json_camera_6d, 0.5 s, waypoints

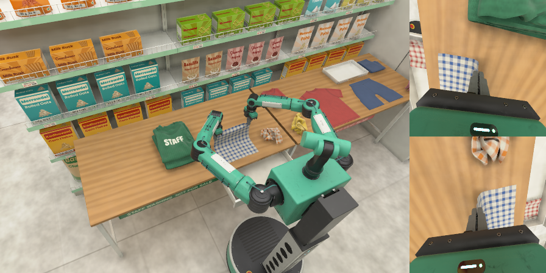R 323 -101 1930, -3 71 70, 43 64 -63, 2. L 75 13 1861, 0 70 72, -43 -65 63, 2. Base. Camera 2359, 4 -63 -77
{"right": {"position": [0.323, -0.101, 1.930], "rotation": [0.902, -0.284, 0.326, 0.431, 0.643, -0.632], "gripper": 0.002}, "left": {"position": [0.075, 0.013, 1.861], "rotation": [-0.904, 0.305, -0.300, -0.428, -0.647, 0.631], "gripper": 0.002}, "base": [0.000, 0.000, 0.000]}

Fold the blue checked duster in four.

{"right": {"position": [0.316, -0.103, 1.949], "rotation": [0.898, -0.289, 0.332, 0.439, 0.640, -0.630], "gripper": 0.000}, "left": {"position": [0.067, 0.011, 1.881], "rotation": [-0.904, 0.306, -0.300, -0.428, -0.646, 0.632], "gripper": 0.000}, "base": [0.000, 0.000, 0.000]}
